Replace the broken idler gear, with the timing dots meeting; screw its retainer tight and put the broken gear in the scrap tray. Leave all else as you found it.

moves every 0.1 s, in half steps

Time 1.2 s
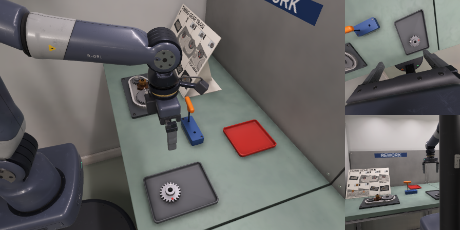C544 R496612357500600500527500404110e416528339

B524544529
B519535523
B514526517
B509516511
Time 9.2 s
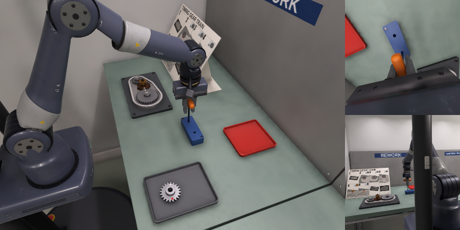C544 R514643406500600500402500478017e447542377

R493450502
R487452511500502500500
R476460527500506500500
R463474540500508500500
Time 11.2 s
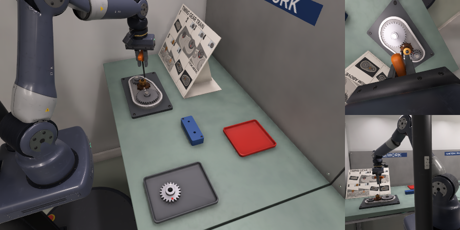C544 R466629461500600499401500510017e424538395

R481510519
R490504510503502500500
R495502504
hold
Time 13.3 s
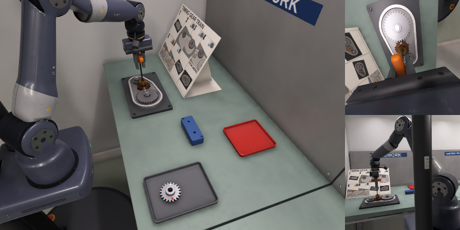C544 R463634464500600500408500461017e424540398

hold
R500502497
R500506497
R500506497
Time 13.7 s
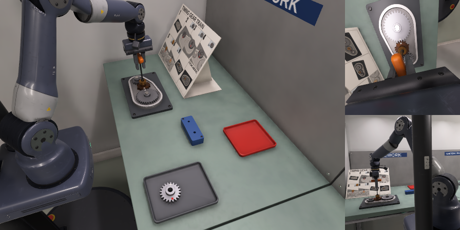C544 R463634464500600500408500461017e424540399

R498506499
hold
hold
R501506498502496501500
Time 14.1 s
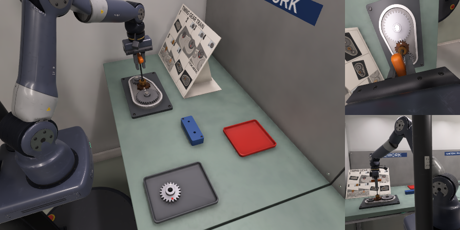C544 R463634464500600499408500461017e424540399

R500506497502494501500
R498506499502492501500
R498506499500490500500
R498506499500490500500
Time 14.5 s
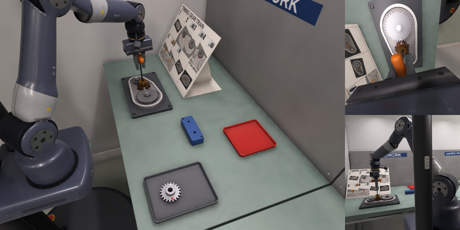C544 R463634464500600500411500455017e424540399

R498506499500490500500
R498506499502490501500
R498506499502492501500
hold
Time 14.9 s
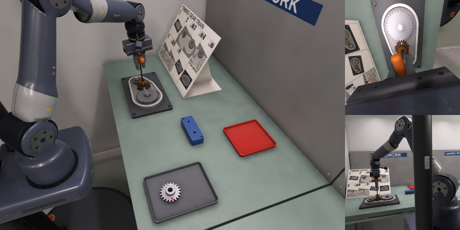C544 R463634464500600500413500450017e424540399

hold
R498504499500502500500
R498502499502504501500
R498502499502508501500
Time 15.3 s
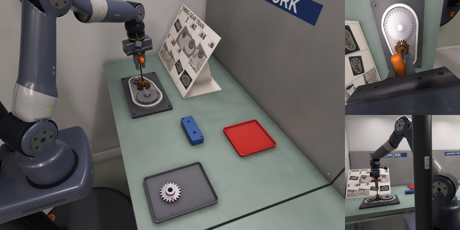C544 R463634464500600500412500452017e424540399

R498502499502510501500
R498502499500508500500
R498502499500508500500
hold
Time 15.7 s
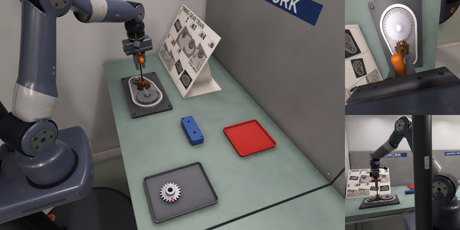C544 R463634464501600499410500457017e424540399

R498502499502502501500
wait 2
R500502497
R500504497
R500506497
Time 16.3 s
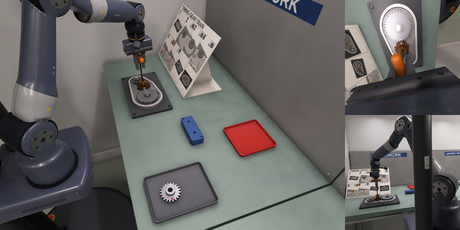C544 R463634464500600500410500457017e424540398

R500508497500498500500
R500508497500496500500
R500510497
hold
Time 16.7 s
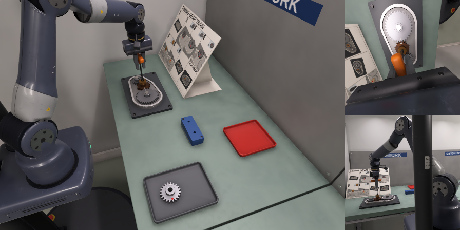C544 R463634464500600500410500456017e424540398

hold
R500508497500494500500
R500506497500488500500
R500504497500486500500
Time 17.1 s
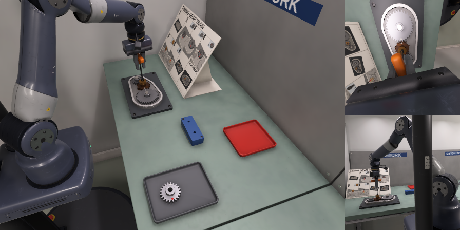C544 R463634464500600500413500451017e424540398

R500504497499486502500
R500504497499486502500
R500504497500486500500
R500504497500486500500
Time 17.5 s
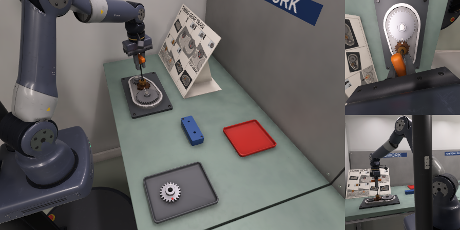C544 R464634464500600500418500442017e424540398

R500504497500486500500
R500504497500486500500
R500504497500486500500
R500504497500486500500
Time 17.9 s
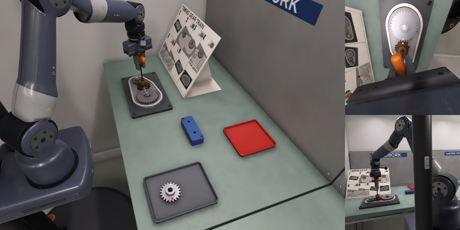C544 R464634464500600500425500434017e424540398

R500504497500486500500
R500504497500486500500
R500504497500486500500
R500504497500486500500
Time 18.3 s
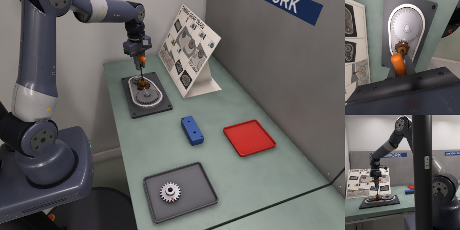C544 R464634464500600500432500426017e424540398

R500504497500486500500
R500504497500486500500
R500504497500486500500
R500502497500486500500
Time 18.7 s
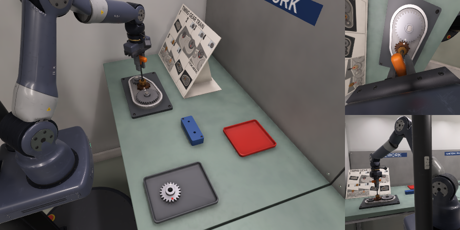C544 R464635464500600500441500420017e424540399

R501500498500488500500
R501498498500492500500
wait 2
R500498497
hold
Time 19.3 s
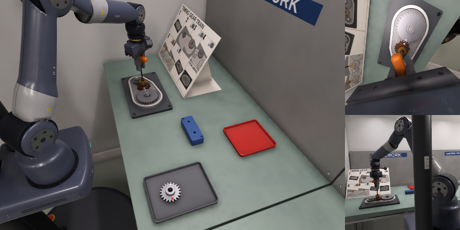C544 R464635464500600500445500417017e424540399

R500498497500496500500
R500498497500490500500
R500498497500480500500
R500498497500466500500
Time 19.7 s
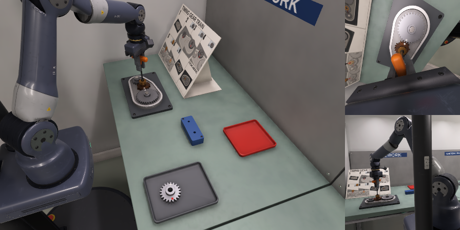C544 R464635464500600500452500413017e424540399

R500498497500450500500
R500498497500436500500
R500498497500422500500
R500498497500414500500
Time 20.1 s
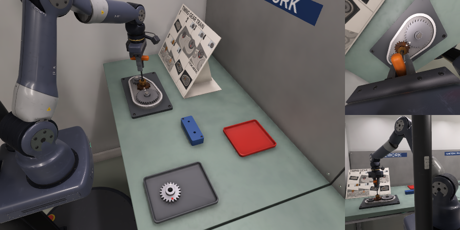C544 R464635464500600500489500401017e424540399

R500498497500410500500
R501498498500408500500
R501498498500408500500
R501498498500410500500
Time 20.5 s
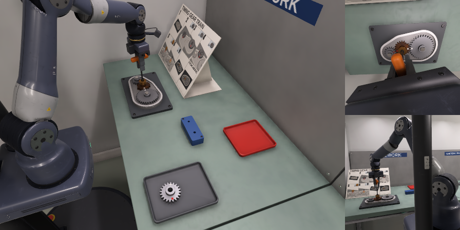C544 R464635464500600500562500421017e425540399

R498498499500410500500
R498498499500408500500
R498498499500408500500
R498498499500408500500
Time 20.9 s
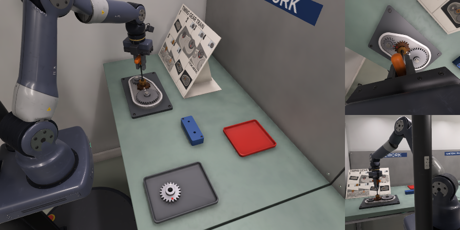C544 R464635465500600500598500479017e425540399

R500498497500408500500
R500498497502410501500
R500498497502410501500
R498498499500410500500
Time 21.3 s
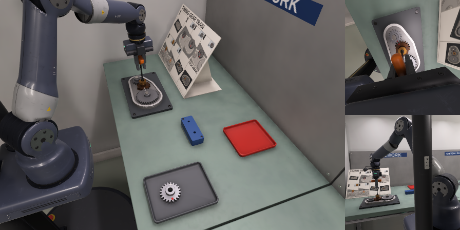C544 R464635465500600500589500546017e425540399

R498498499498408499500
R498498499500408500500
R500498497502408501500
R500498497502410501500
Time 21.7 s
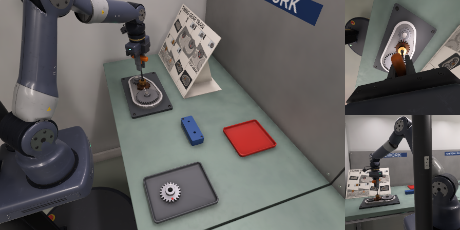C544 R464635465500600500538500592017e425540399

R498498496500408500500
R497498498501408498500
R497498498500412500500
R500498497500418500500
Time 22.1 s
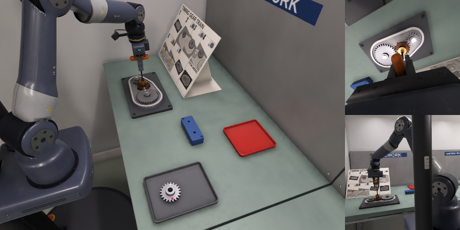C544 R463635465500600500471500596017e424540399

R500500497500430500500
R500500497500444500500
R500500497500458500500
R500500497500474500500
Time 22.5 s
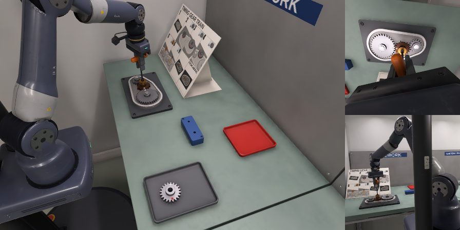C544 R463635465500600500435500576017e424540399

R500500497500486500500
hold
hold
R500496497
R500492497500504500500
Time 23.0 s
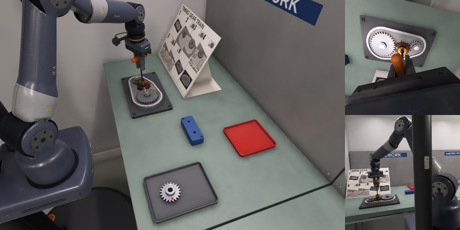C544 R463635465500600500428500569017e424540399

R500488497
R500484497500506500500
R500490497500510500500
R498496499500518500500
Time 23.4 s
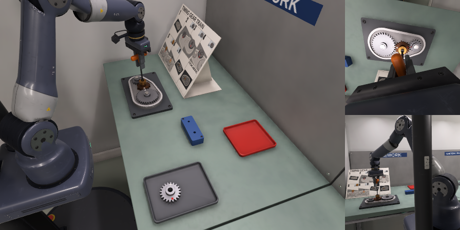C544 R463633464500600500431500572017e424539398

R498498499500532500500
R501500498500548500500
R501500498500566500500
R500498497500582500500
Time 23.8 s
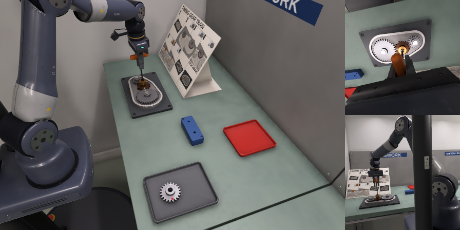C544 R464633465500600500456500590017e424540398

R500498497500592500500
R500498497500602500500
R500498497500604500500
R500498497500606500500
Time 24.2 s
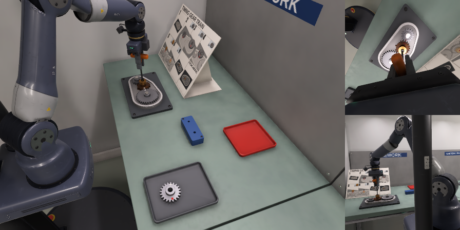C544 R464633465500600500536500593017e424540398

R501498498500606500500
R501498498500606500500
R500498497500606500500
R500498497500606500500
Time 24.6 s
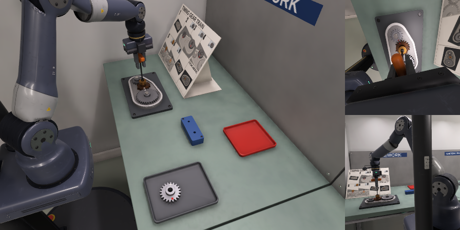C544 R464633465500600500592500539017e424540398

R500498497500606500500
R500498497500606500500
R500498497500604500500
R500498497500604500500
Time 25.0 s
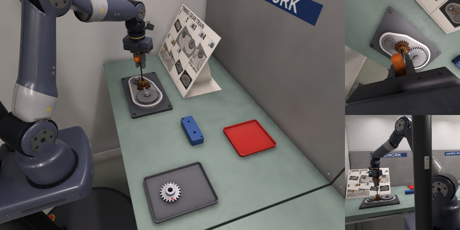C544 R464633464500600500592500461017e424540398

R500498497500606500500
R498498496500608500500
R498498496500606500500
R498498499500606500500
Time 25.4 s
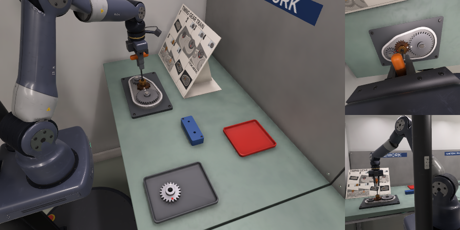C544 R464633464500600500535500406017e424539398

R498500499500606500500
R498500499500606500500
R500498497501606498500
R500498497501606498500
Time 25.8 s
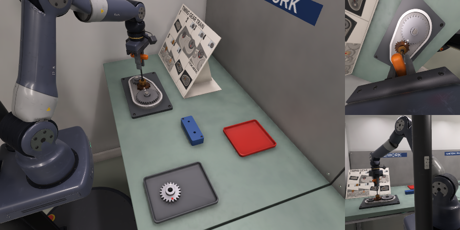C544 R464633464500600500466500406017e424539398

R497498498500598500500
R498498499500590500500
R500498497500574500500
R500498497500558500500
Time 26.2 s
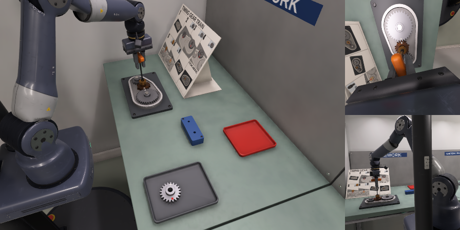C544 R463633464500600500410500457017e424539398

R500498497500540500500
R500498500500524500500
R500498497500510500500
R500498497
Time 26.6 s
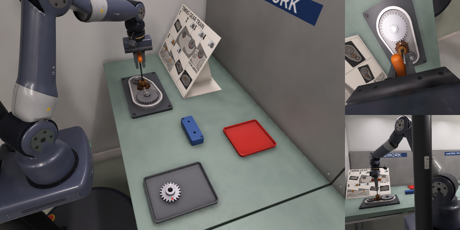C544 R464633464500600500403500476017e424539398

hold
hold
R498502499500504500500
R498506499500508500500
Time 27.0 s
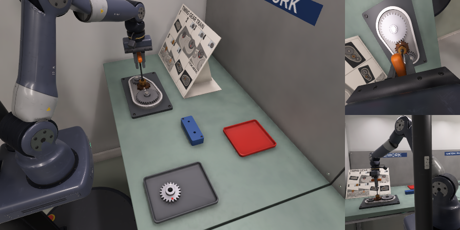C544 R463633464500600500403500478017e424540398

R498508499
R500506497
R500504497502494501500
R500502497502484501500
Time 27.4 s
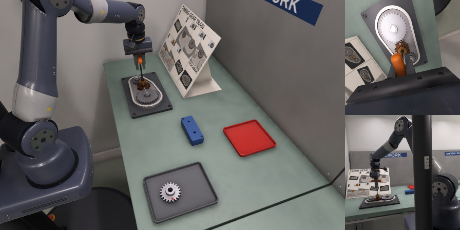C544 R464635464500600500403500476017e424540399

R500498497500470500500
R498498499500454500500
R500498497500438500500
R500498497502422501500
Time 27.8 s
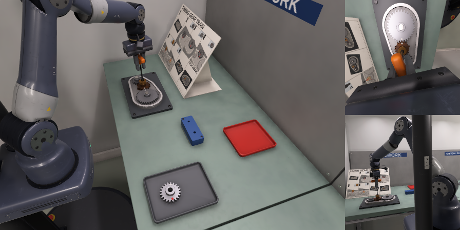C544 R464635464500600500420500441017e424540399

R500498497502412501500
R500498497500404500500
R500498497500400500500
R500498497502400501500
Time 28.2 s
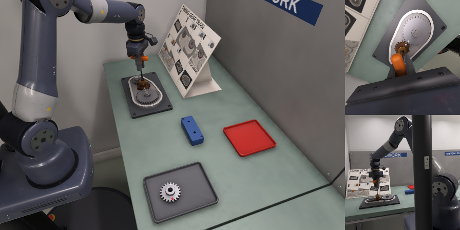C544 R464635464500600500480500402017e424540399

R500498497502402501500
R498498499500402500500
R498498499500400500500
R498498499500400500500
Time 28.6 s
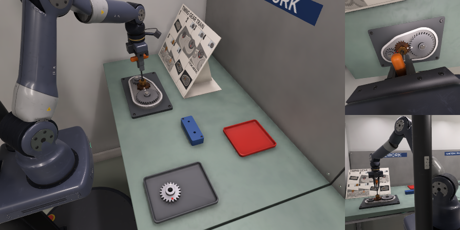C544 R464635464500600500553500415017e424540399

R500498497502402501500
R500498497500400503500
R498498499499398502500
R498498499500402500500
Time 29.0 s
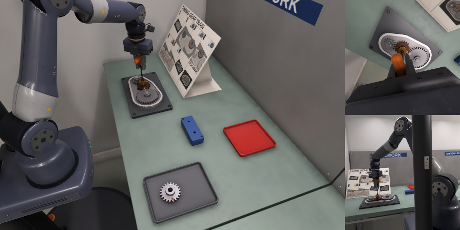C544 R464635465500600499597500475017e425540399

R498498499502402501500
R498498499502402501500
R498498499500400500500
R498498499500400500500
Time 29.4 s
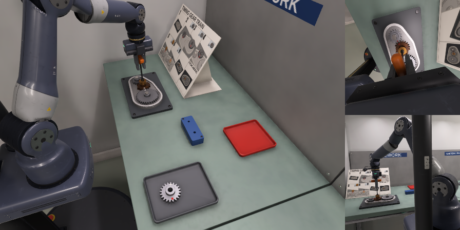C544 R464635465500600499592500539017e424540399

R500498497502398501500
R500498497502400501500
R498498499502402501500
R498498499500402500500
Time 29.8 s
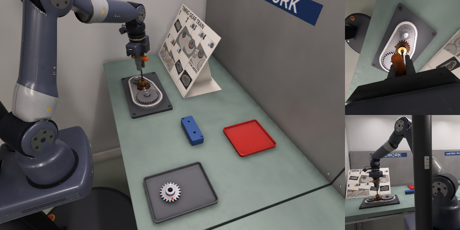C544 R464635465500600500530500595017e425540399

R498498499500402500500
R500498497502400501500
R500498497502406501500
R498498496503418500500
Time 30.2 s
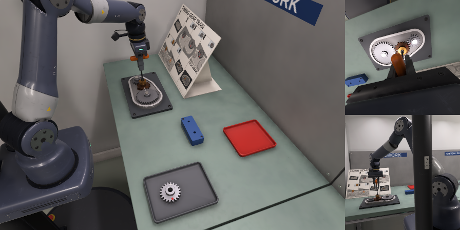C544 R464635465500600500460500592017e425540399

R500498497501430498500
R498498499500444500500
R498498499500464500500
R500498497500478500500
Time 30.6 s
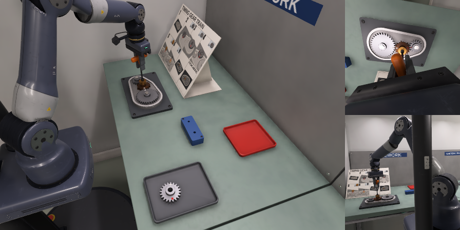C544 R463635465500600500431500572017e424540399

R500498497502490501500
hold
hold
hold
R498496499
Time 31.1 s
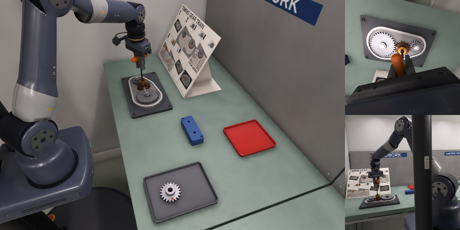C544 R464635465500600500428500569017e424540399

R500492497500502500500
R500488497500504500500
R500486497500506500500
R500492497500512500500
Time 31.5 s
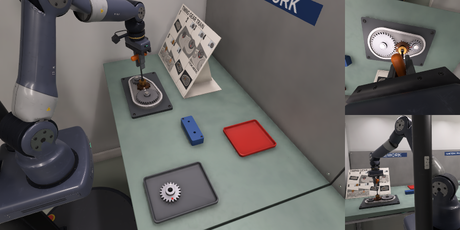C544 R464633464500600500431500572017e424540398

R498496499500518500500
R498498499500532500500
R501498498500548500500
R501498498500566500500
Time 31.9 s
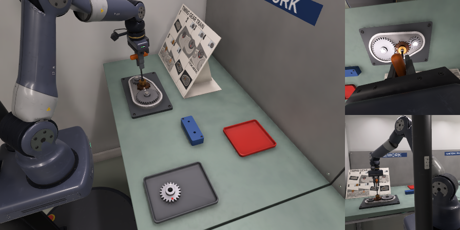C544 R463633465500600500449500586017e424540398

R500498497500582500500
R500500497501594498500
R500500497501602498500
R500498497500604500500
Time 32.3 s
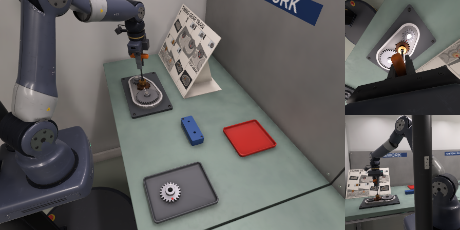C544 R464633465500600500527500596017e424539398

R501498498500608500500
R501498498500606500500
R500498497500606500500
R500498497500606500500
